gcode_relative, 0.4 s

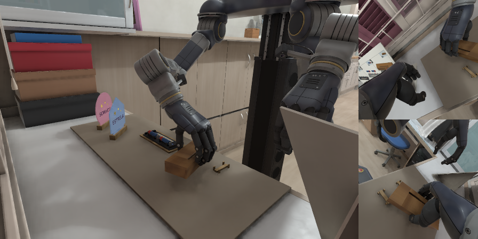R 459 164 70, 1 0 -100, -43 90 0, 52, tips 15 12 124, 21 78 125, 4 78 125, -13 78 121, -27 77 109. L 361 347 151, 0 -1 -100, -99 -10 0, 42, tips 15 -21 124, 21 -77 125, 4 -79 125, -12 -77 121, -28 -80 109. Base. Camera 770 542 328, -54 -78 -32, -82 57 2

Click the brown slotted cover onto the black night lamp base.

T1 G91 G1 X-15.5 Y-89.5 Z5.5 A0.4 B0.1 C27.5 S37.3
T1 M100 (thumb) 0.0 -2.3 1.1
T1 M100 (index) 0.5 1.3 0.6
T2 G91 G1 X0.0 Y0.0 Z0.0 A0.0 B0.0 C0.0 S40.0
T2 M100 (thumb) -0.1 3.9 0.7
T2 M100 (middle) 0.0 1.0 0.3
